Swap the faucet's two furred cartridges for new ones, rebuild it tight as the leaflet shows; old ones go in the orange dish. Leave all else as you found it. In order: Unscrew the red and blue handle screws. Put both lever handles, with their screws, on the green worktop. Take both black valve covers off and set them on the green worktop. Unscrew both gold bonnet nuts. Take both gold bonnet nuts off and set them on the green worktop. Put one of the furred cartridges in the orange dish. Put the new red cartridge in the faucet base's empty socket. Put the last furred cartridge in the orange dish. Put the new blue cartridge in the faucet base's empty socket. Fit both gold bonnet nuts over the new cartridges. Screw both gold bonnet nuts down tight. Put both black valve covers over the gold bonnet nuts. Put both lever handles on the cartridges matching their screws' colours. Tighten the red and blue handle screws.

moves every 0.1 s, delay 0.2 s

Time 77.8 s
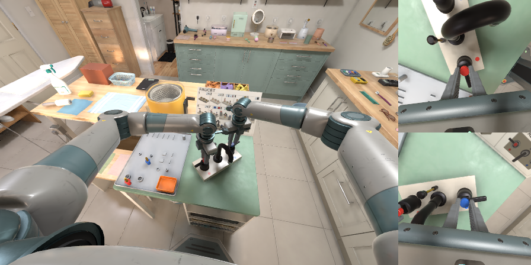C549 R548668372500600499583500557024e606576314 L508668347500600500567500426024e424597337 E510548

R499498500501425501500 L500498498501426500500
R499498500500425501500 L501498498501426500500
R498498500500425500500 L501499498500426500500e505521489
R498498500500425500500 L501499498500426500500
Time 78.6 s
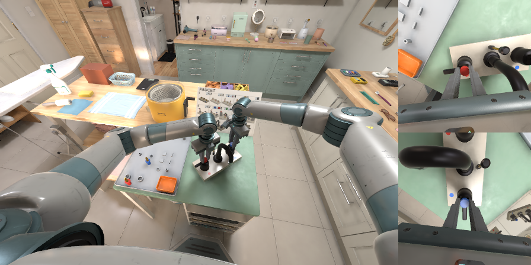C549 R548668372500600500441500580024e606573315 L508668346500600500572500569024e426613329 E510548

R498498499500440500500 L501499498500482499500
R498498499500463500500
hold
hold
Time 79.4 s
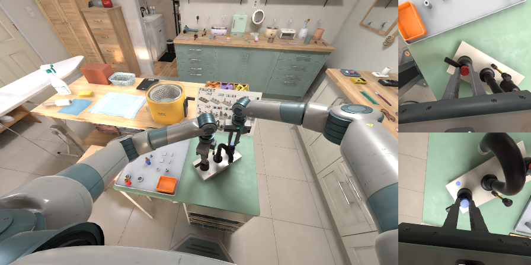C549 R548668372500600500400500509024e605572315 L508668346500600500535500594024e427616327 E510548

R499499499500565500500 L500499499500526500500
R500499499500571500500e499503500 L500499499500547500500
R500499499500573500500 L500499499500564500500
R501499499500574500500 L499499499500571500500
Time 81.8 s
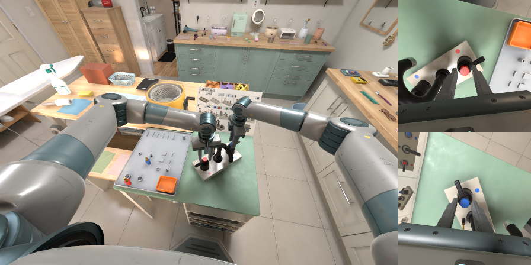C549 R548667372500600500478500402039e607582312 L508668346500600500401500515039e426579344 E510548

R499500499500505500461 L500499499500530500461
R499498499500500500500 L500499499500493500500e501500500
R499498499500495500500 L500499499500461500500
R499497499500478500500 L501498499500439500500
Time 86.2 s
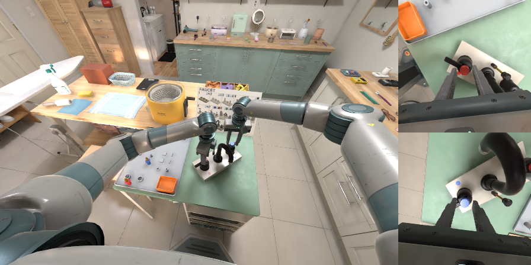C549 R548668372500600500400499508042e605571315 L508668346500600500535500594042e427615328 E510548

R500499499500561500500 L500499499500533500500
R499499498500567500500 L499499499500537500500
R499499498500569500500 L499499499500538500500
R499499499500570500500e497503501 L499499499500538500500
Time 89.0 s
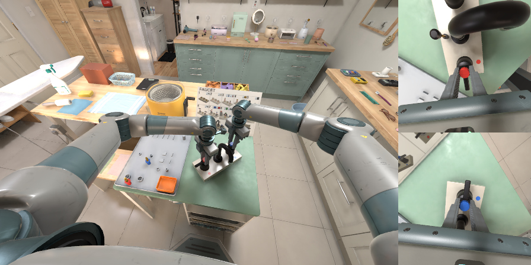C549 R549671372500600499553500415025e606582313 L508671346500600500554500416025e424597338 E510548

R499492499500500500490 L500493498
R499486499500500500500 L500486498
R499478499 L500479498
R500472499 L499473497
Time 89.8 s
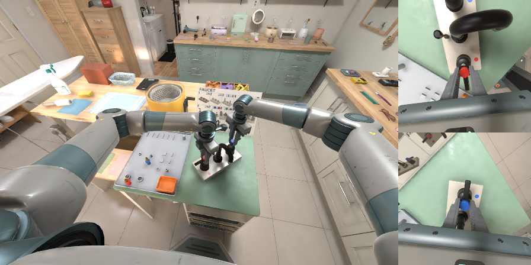C549 R550663373500600500554500416025e608577313 L508663344500600501554501416025e423593339 E510548

R530534522 L486534438
R531545522 L486545435e491536480
R526555518 L488555443e493538478
R520559514 L491558457e495536478
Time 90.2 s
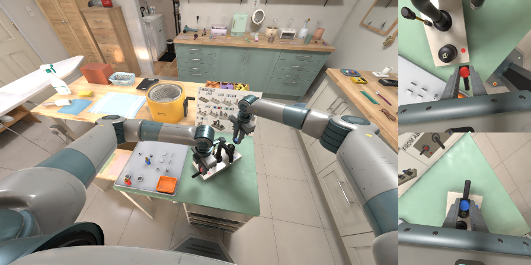C549 R560675381499600499554499416025e606582312 L503675322500600501554501416025e420602334 E510548

R512545508 L495543474
L497523487
R502507501
hold
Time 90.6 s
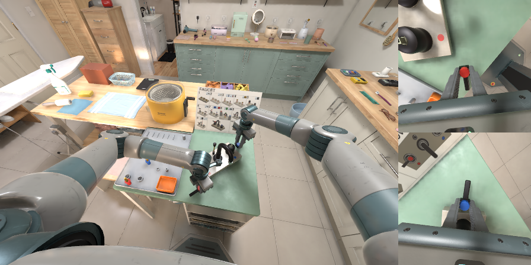C549 R564689384500600500554500416025e600590312 L502688314500600500554500416025e419612328 E510548

hold
hold
R499508498 L500509500
R499515498 L500517500
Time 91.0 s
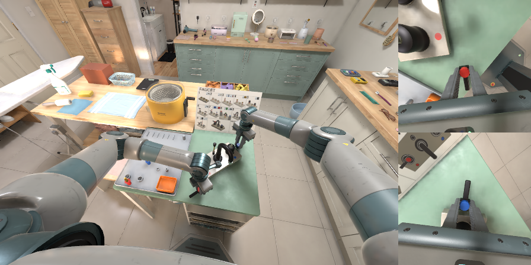C549 R564689384500600500554500416025e600591312 L501688314500600500554500416025e419612328 E510548

R499516497 L500519499
R500511498 L500513499
hold
R500501498500500500517 L500502499500500499517
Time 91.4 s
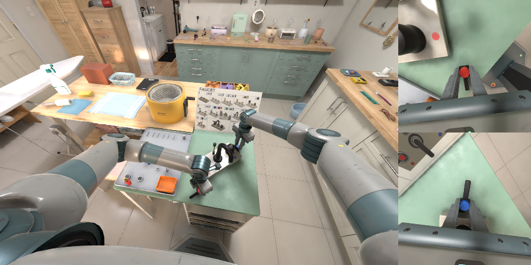C549 R564694383500600500554500416025e598593312 L501694314500600500554500416025e419614326 E510548

hold
L500501500
R500499499 L500499500
R500496499 L500496500
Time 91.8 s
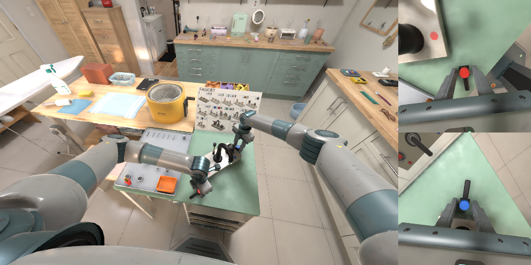C549 R564695383500600499554500416042e597594312 L501695314500600500554500416042e419615326 E510548

R500483499 L500483499
R499467499500500500526 L500466502500500500526
R496447496 L502446511
R490435491500500500500 L505435523
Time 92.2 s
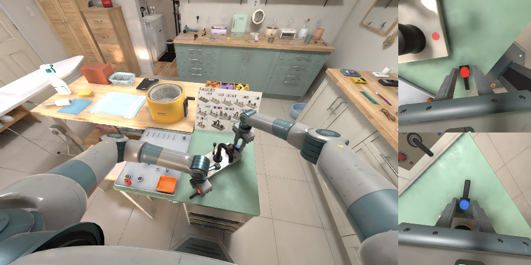C549 R564688383500600500554500416068e599591312 L501688315501600500554500416057e418613327 E510548

R482434486 L509436538500500501500
R474442480 L512445550e510458525
R469458476 L513459559
R469472474 L512472561
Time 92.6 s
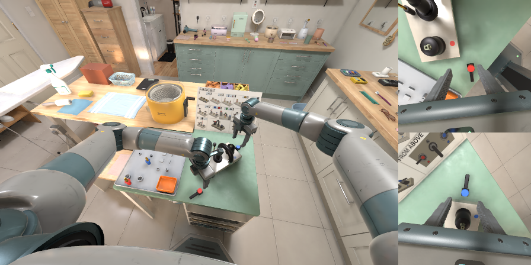C549 R559670380500600500554501416068e607581312 L504670325500600500554500416068e420601335 E510548

R473488477 L510487553
R479499482 L507499540
R487506489 L504506524
R493508494 L502508510
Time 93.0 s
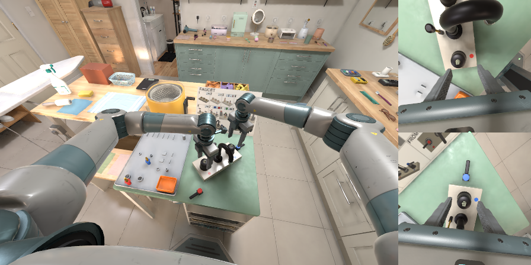C549 R550664373500600500554500416068e608578313 L508664344500600499554499416068e423593339 E510548

hold
hold
R500500498 L500500499
hold
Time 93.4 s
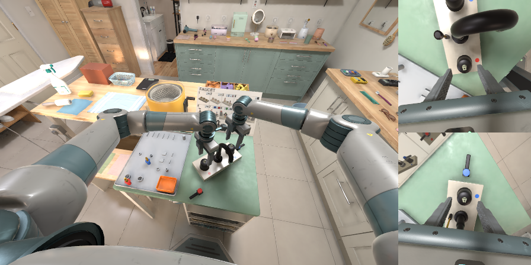C549 R548666372500600500554500416068e607579313 L508666346500600499554500416068e424594339 E510548

hold
hold
R500511500 L500510500
R500522501 L500521500
R500531500 L501531499
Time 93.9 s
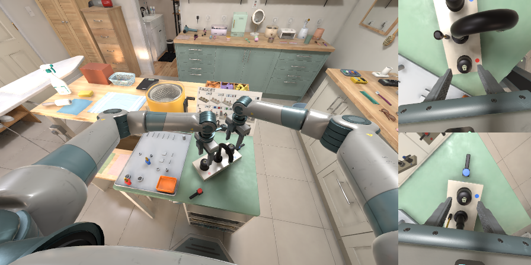C549 R548667372500600500554500416068e607580313 L508667347500600500554500416068e424594339 E510548

R500531500 L501532499
R500524499 L501525499
R500515499 L500515499
L500507499
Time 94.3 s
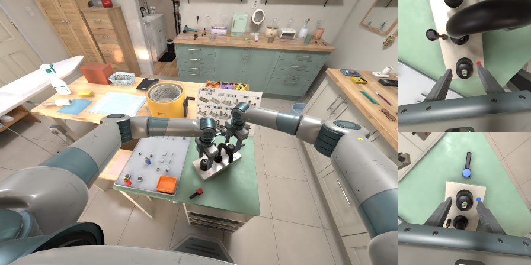C549 R548677372500600499554499416068e604585312 L509677347500600499554500416068e425599337 E510548

R500502498501500500460 L500502499501500500460
R500500498501500500460 L500500499500500500460
R500499499500500500460 L500499499500500500460
R500499499500500500490 L500499499500500499460
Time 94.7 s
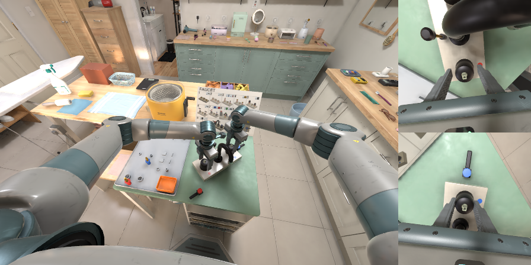C549 R548679372500600500554500416047e604586312 L509679347500600500554500416046e425600336 E510548

R500497499500500500490 L500496499500500499490
R501483499500500500490e501489503 L500481499500500500490
R501467499 L500465500500500500490
R501454500 L500452500
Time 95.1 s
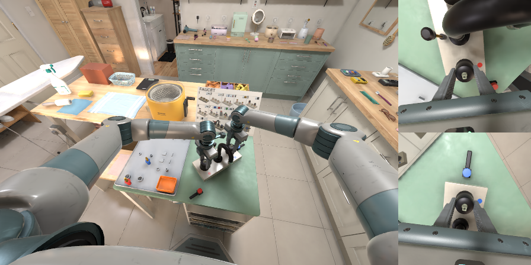C549 R548678372500600500554500416047e604586312 L509678346500600500554500416047e425600336 E510548

R501451499 L498451499
R499457499 L499457499
R500466497500501500500 L498467500500502500500
R505476490500505500500 L496477506500514500500
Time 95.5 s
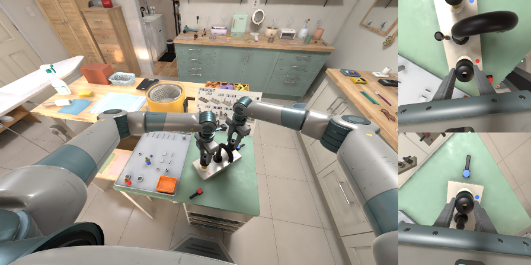C549 R549662372500600500554500416047e608577313 L508661347500600500554500416047e424592340 E510548

R512485480500509500500 L492485514500527500500e495478507
R520495468500514500500 L487496524500542501500e493475507
R526504459499517500500 L483505531500551500500e491478505
R529513454499519500500 L481514535500556500500
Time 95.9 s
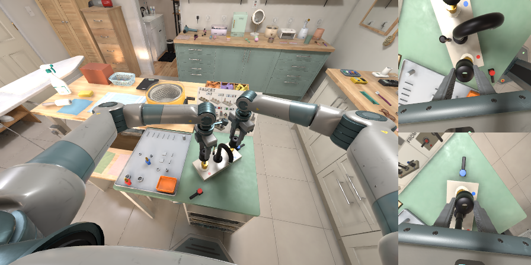C549 R552657367500600501546501411047e614574310 L507657351500600500531500405047e422585341 E510548

R531523453499520500500 L480522536500558500500
R531530453499520500500 L480529536500558500500
R528541459499518500500 L481540532501554500500
R523549465500516500500e518525475 L484550526501548500500
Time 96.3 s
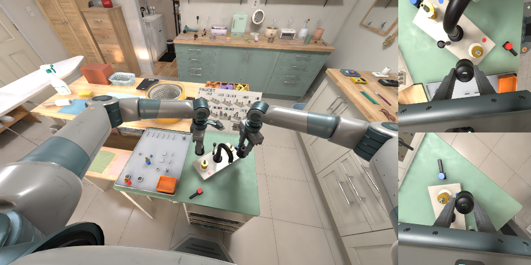C549 R562664352500600500525500403047e627578300 L500664363500600499466499406047e419582342 E510548

R515542476500511500500 L489543516501534500500
R507524487 L494526508501519500500
hold
hold
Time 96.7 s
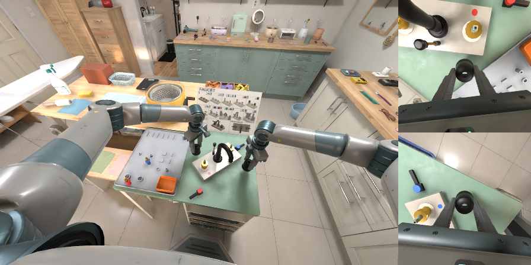C549 R568678343500600500511500401047e632585292 L496678370500600499429499429047e419586341 E510548

hold
hold
R499508499 L500508499
R499517498 L501517500
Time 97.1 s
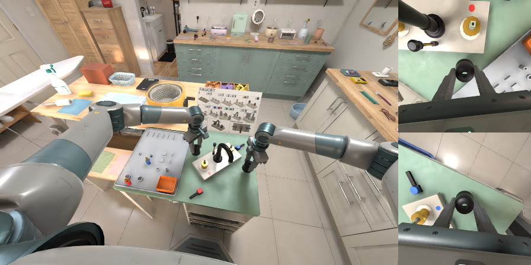C549 R568678343500600500510500401047e632585292 L496678371500600500428500431047e420587341 E510548

R499524498 L501525500
R499525499 L501526500
R499519499 L500519500
R499512499 L500511500
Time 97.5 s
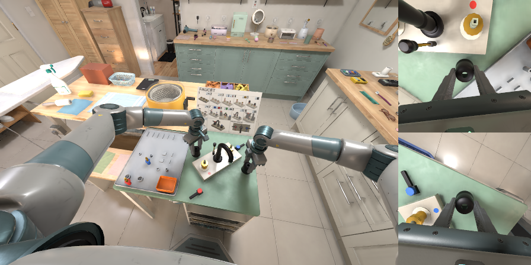C549 R568685343500600500510500401047e631589292 L496685371499600500428499431047e422590340 E510548

L500504499
R499502498500500500521 L500501499500500500521
hold
hold
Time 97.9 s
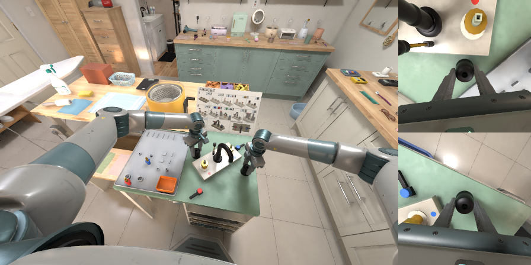C549 R568688343500600500510500401047e630591292 L497688371500600500428500431058e423592339 E510548

hold
R500496499 L499496499
R500481499 L499481498
R500465500500501500486 L500465497500502500486
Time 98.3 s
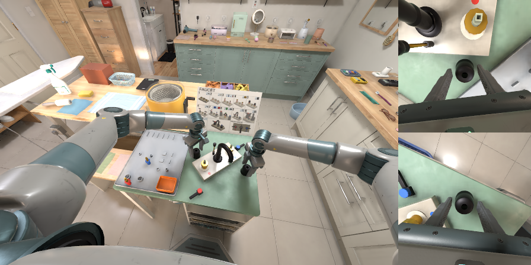C549 R568688342499600500510500401068e630591292 L496688371499600500428499431068e423592339 E510548

R496456505500504500500e503477508 L502455494500511499500
R491456512500507499500 L505455488500522500500
R484460523500512500500 L511460479500537500500
R477465533500515500500 L515465471500548500500
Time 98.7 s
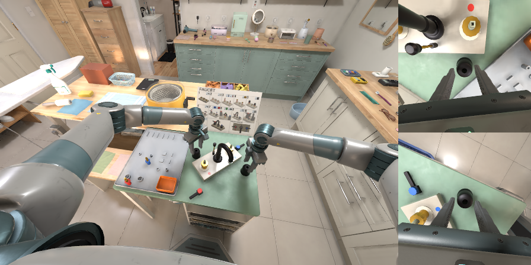C549 R566675345500600500505500400054e631585294 L498674369500600500418500442054e420585341 E510548

R471470542500518500500 L519472464499555500500
R466475546500519500500 L520477460499557501500
R465482546500519500500 L520483459499558501500
R467488543500519500500 L518489461500557500500
